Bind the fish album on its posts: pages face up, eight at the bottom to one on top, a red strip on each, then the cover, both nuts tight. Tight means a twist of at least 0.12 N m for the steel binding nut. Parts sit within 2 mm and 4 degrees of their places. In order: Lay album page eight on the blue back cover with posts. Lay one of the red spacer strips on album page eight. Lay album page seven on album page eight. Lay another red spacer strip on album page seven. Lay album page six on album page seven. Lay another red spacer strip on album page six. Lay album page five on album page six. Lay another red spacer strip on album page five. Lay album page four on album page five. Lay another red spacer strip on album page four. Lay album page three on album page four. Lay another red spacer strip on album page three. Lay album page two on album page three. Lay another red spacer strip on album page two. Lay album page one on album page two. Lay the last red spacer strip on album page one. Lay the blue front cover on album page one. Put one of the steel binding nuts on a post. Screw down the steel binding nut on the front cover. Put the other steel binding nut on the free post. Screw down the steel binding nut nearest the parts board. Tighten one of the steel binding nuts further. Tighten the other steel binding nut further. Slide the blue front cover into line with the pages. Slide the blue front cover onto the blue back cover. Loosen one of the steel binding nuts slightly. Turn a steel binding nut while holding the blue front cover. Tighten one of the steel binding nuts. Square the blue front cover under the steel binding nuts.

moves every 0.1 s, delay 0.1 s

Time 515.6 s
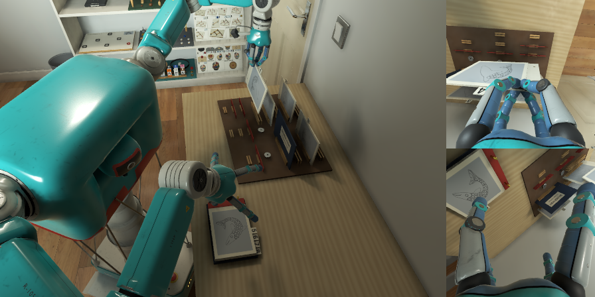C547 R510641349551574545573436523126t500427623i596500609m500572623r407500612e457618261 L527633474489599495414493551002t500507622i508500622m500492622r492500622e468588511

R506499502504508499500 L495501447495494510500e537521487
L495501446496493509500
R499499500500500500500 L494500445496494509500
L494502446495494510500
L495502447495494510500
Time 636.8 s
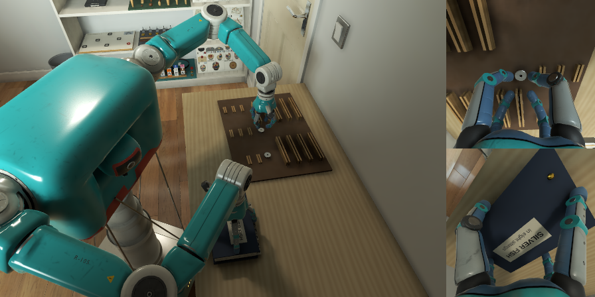C547 R507683347499600499599501517122t500433624i590500614m500568624r415500617e468637287 L537683453500600500438500422036t500525623i525500623m500476623r475500623e490607504

R499499497
R498499500
R498498503
R499498501
R499498497
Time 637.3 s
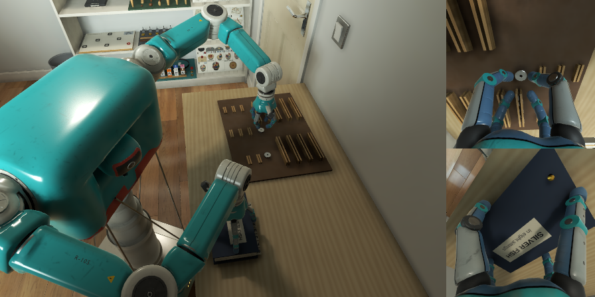C547 R507683347499600499599501517122t500433624i590500614m500568624r415500617e468637288 L537683453500600500438500422036t500525623i525500623m500476623r475500623e490607504

R499499498
R500500501
hold
hold
hold
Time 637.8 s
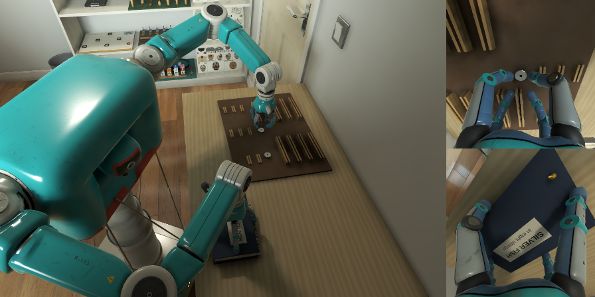C547 R507684346499600499599501517122t500433624i590500614m500568624r415500617e468637287 L537683453500600500438500422036t500525623i525500623m500476623r475500623e490607504

hold
Rt500502500m500496501 L499503500
R499496500t500499500m500499500 L499510499
R499492500t500498500m500502500 L499515499
R499485499t500497500m500503500 L499516500t500496500i495500500m500503500r504500500
R494474494t500496500i501500500r499500500e502484491 L499512500t500495500i494500500m500504500r505500500
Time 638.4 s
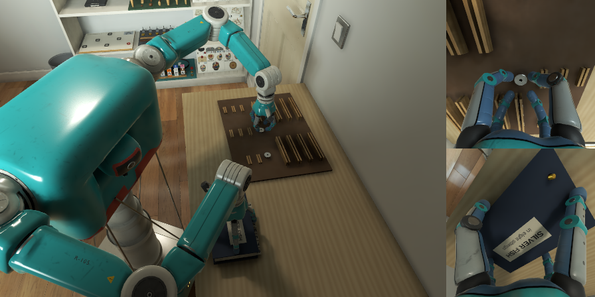C547 R507683346499600499599501517124t500432623i590500614m500569624r415500617e468637287 L537688452500600500438500422036t500525623i525500623m500476623r475500623e491609503

R488467487i503500497r494500496e500474480 L499506500t500495500m500504500r505500500e502500498
R478473476i504500496m500501500r492500494e492477467 L499501500t500495500i494500499m500504500r505500500
R470483466i503500497r492500494e484480458 Lt500495500i494500499m500504500r505500500
R465488460i504500497r494500495e477486455 Lt500495500i494500500m500504500r505500500
R463488459r496500497e471490454 Lt500499500i500500499m500504500r501500500
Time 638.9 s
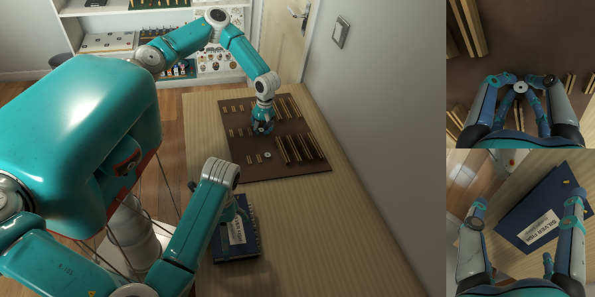C547 R498670336500600499599501517126t500428623i590500614m500572623r408500612e465626274 L537692452500600500438500422024t500518623i518500623m500481623r481500623e492610502

R462489459e467494457 Lt500497499i495500498m500504499r505500498
R463489458i503500497 L499498501t500491495i487500493m500511494r514500493
R463489458i503500497r500500499 L499493500t500485492i479500489m500518490r521500489
R463489459i503500497 L499486500t500484491i478500487m500520488r522500487
R466489462r499500499 L499477500t500486492i479500488
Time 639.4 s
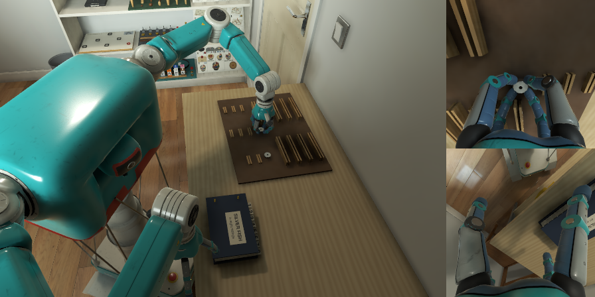C547 R477665313500600499599501517126t500428623i593500612m500572623r404500609e445621250 L537691452500600500438500422020t500516623i516500623m500483623r483500623e492610503

R470490466r497500497 L499470498
R479493477r497500497 L496466490r521500488
R488496488r497500497 L493466479m500519490
R496497495 L488476464t500490495i485500493m500513494r515500493
R499498499 L483486450
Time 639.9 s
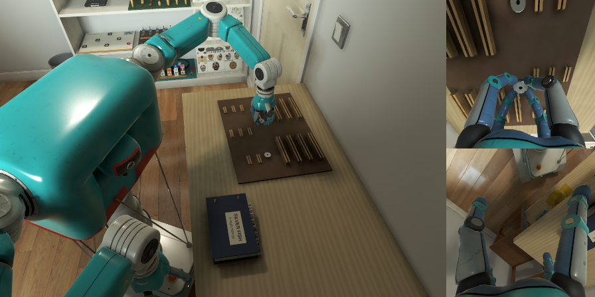C547 R464661298499600499599501517126t500428623i593500611m500572623r406500611e426616238 L536676447500600500438500422019t500516623i516500623m500483622r484500623e491605503

L481492443
L481495441
L481497440500501500500e532511460
L480497440e531509453
L480496440500501501500e528509449
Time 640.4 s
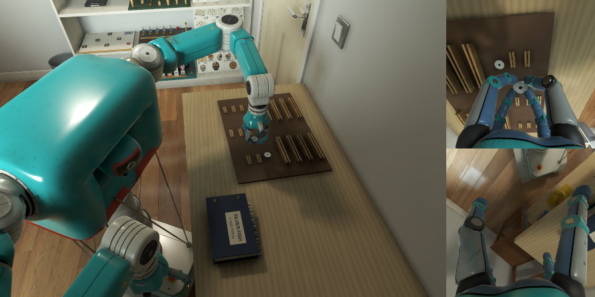C547 R464661298499600499599501517126t500428623i593500611m500572623r406500611e426616238 L526672417500600500437500422020t500516623i516500623m500483622r483500623e506610486

L480497441
L480499441500501500500
L481503443
L485506453
L488508465
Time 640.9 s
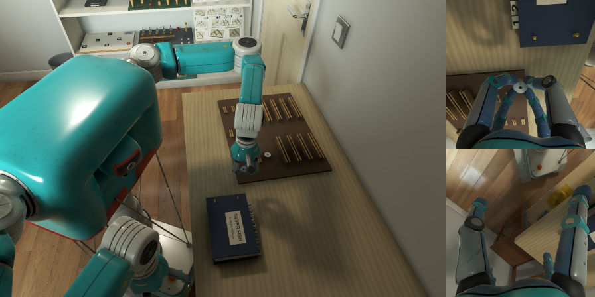C547 R464661297499600499599501517126t500428623i593500611m500572623r406500610e426616238 L515672383500600501436500423020t500516623i516500623m500483622r483500623e519616456

L493505481i483500491m500515493r516500492
L497501493
hold
Rr497500497
hold
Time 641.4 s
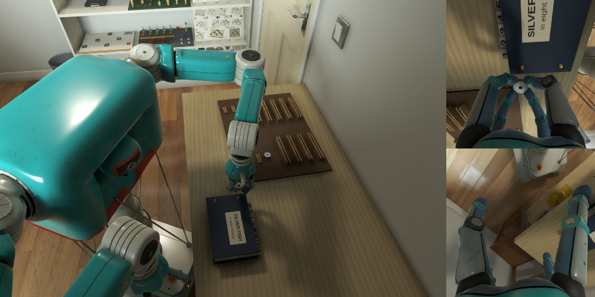C547 R464661298499600499599501517126t500428623i593500611m500572623r406500610e426616238 L512675373500600500436500423020t500516623i516500623m500483623r483500623e520618445

R499498500
hold
L499500497
L499503493
L499506489500500499500
L498507488
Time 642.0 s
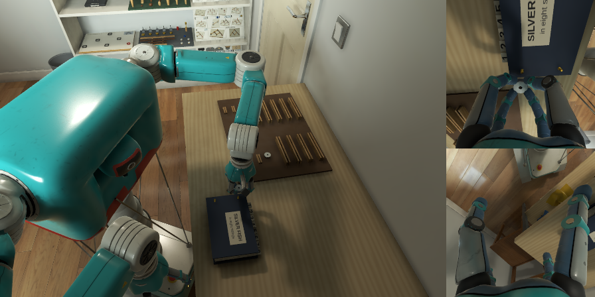C547 R464661298499600499599501517126t500428623i593500611m500572623r406500610e426616238 L512677371500600500436500423020t500516623i516500623m500483623r483500623e520619444

L498507492
L499506497
Ri503500497 L500504500
L499502500499504500500
L499500500500525500500i484500492m501514493r515500492e500496500
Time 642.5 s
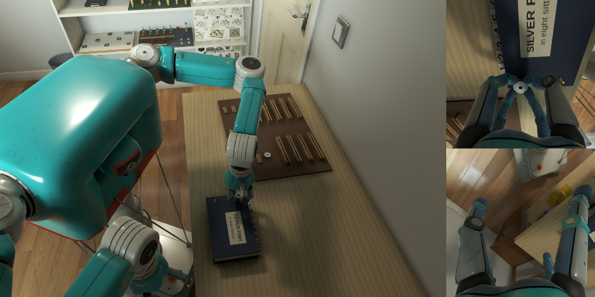C547 R464661298499600499599501517126t500428623i593500611m500572623r406500610e426616238 L512681368500600500436500424020t500516623i516500623m500483622r483500623e520622440

L500498500500547500500
L500498500500557500500i483500491m501515492r516500492
L500498500500559500500t500488494i482500490m501517491r519500490
L500498500500559500500t500487494i480500489m501519490r521500489e501493500
L500498500500559500500t500486493i479500488m501519489r521500488
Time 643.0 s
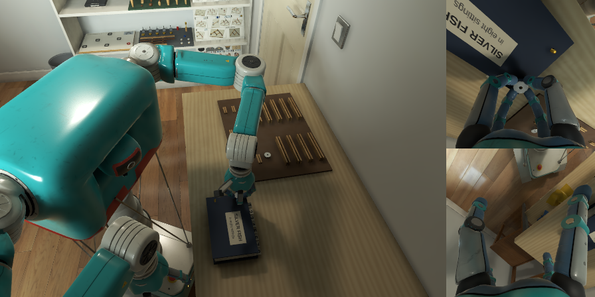C547 R464661298499600499599501517126t500428623i593500611m500572623r406500610e426616238 L512681368500600500400500505020t500516623i516500623m500483622r483500623e520620440

L500498500500559500500m501519489
L500498500499558500500m501519489
L500498500499558500500e500494500
L500498500500559499500
L500498499500559499500t500488494i482501490m501516492r518501491
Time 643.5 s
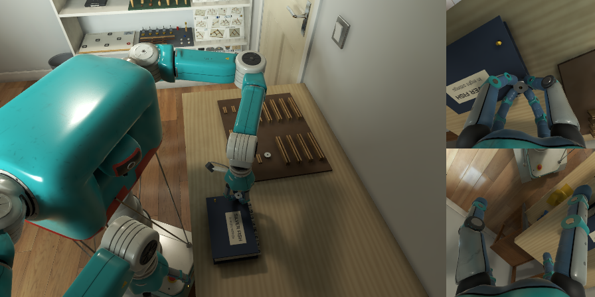C547 R464661298499600499599501517126t500428623i593500611m500572623r405500610e426616238 L512681368500600500461500592019t500516623i516500623m500484622r484500623e520618440

L500498500500559500500t500486493i480501489m501517491r520501490
L500498500500559500500i479501488m501518490r521501489
L499498499500559499500i479501488m501519490e500496498
L499498499500559499500i479501488m501519490
L499498499500559500500
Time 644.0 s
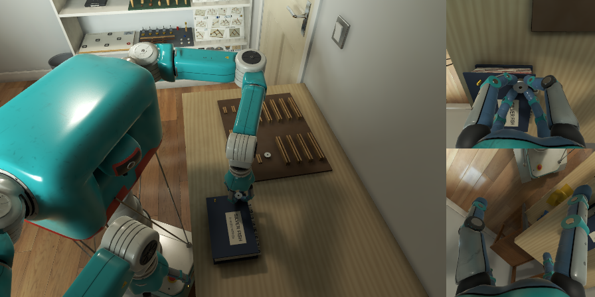C547 R464661298499600499599501517126t500428623i593500611m500572623r405500610e426616238 L512681368501600500566499575019t500516623i516500623m500483622r484500623e520616440

L499498499500559500500e500497499
L499498500500559500500
L499498500500559500500
L499498500500559500500e500497498
L499498500500559500500
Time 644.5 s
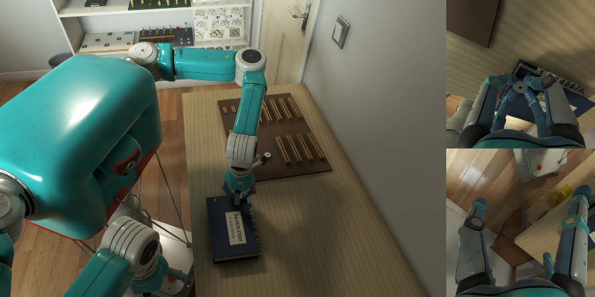C547 R464661298499600499599501517126t500428623i593500611m500572623r405500610e426616238 L512681368501600500596499473019t500516623i516500623m500483622r484500623e520615440

L499498500500559500500
L499499500500559500500i478501487m501519489r521501488e500496499
L499499500500555500500i478501487m501519489r521501488
L499498500500534500500i479501488m501519490r521501489
L499498500500512500500i479501488m501519490r521501489
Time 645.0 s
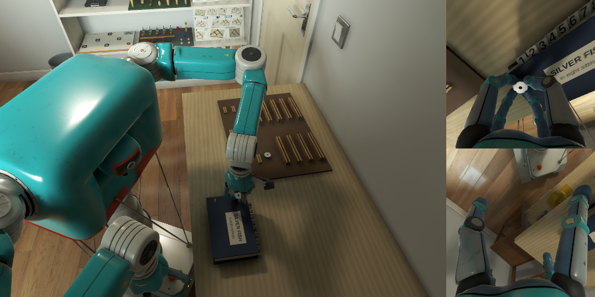C547 R464661297499600499599501517126t500428623i593500611m500572623r405500610e426616238 L512682368501600500524500403019t500516623i516500623m500483622r484500623e520613439

Li479501488m501519490r521501489
Li479501487m501519489r521501488
Lt500489495i483501492m501515493r516501492
Lt500496499i494500498m500505498r506500498
L499498500500496500500t500501500i501500500m500499500r499500500
L499499500500476500500t500502500i502500500m500498500r498500500
L499499500500453501500t500503499i503500499m500497499r497500499
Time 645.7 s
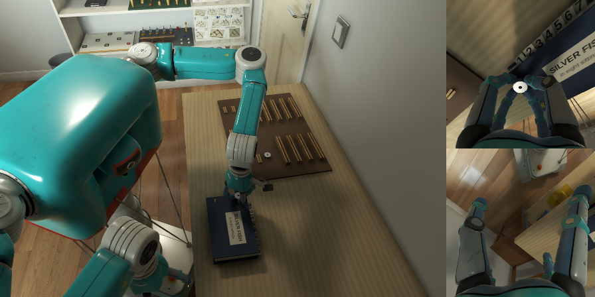C547 R464661297499600499599501517126t500428623i593500611m500572623r405500610e426616238 L512681368501600500527500404022t500517624i518500624m500482623r482500624e520613439

L500498500500443501500t500504500i503500500m500496500r496500500
L500498500500442500500t500506500i506500499m500494500r494500500e500499499
L499498500501442500500i504500500m500497501
L499497500501442500500i503500500m500498500
L499498500500442500500
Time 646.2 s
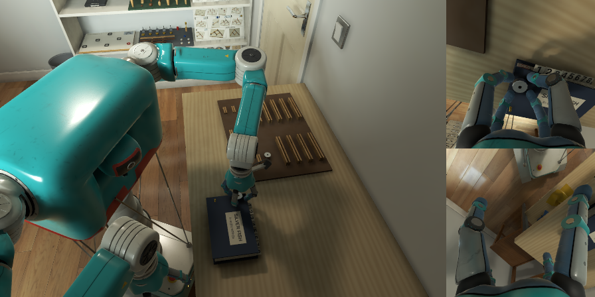C547 R464661297499600499599501517126t500428623i593500611m500572623r405500609e426616238 L512681368500600500598500478034t500524623i523500623m500476623r477500623e520614439

L500498501500442500500
L500498501501441500500
L499498500501441500500e500500499
L499499500500442500500
L499498500500442500500
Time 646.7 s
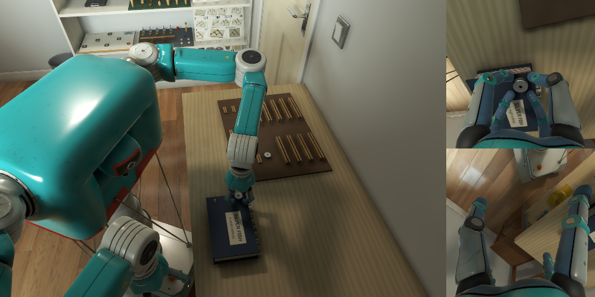C547 R464661297499600499599501517126t500428623i594500611m500572623r404500609e426616238 L512681368500600500563500578035t500524623i524500623m500476623r476500623e520615439

L499498501500442500500
L499498500500442500500
L499498500501441500500e500500499
Rr499500499 L500498500501441500500
Ri503500497 L500498500500442500500
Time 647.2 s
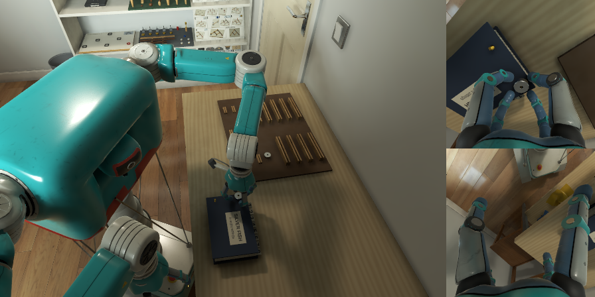C547 R464661298499600499599501517126t500428623i594500611m500572623r404500609e426616238 L512681368500600500458500591035t500524623i524500623m500476623r476500623e520617440

L499499501500442500500
L499498501500442500500
L499498500500442500500
L499499500501442500500e500501499
L499498500501441500500t500496500i496500500m500503500r504500500
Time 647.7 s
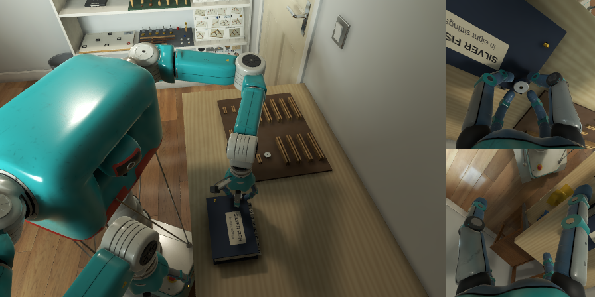C547 R464661297499600499599501517126t500428623i594500611m500572623r405500609e426616238 L512681368500600500400500503035t500524623i524500623m500476623r476500623e520619440

L499497500500441500500t500495500m500504500r505500500
L499498500500446500500t500495500i495500500r505500500
L500499501500466500500t500495500i495500500m500504500r505500500
Lt500495500i495500500m500504500r505500500
L499498500t500495500i495500500m500504501r506500500
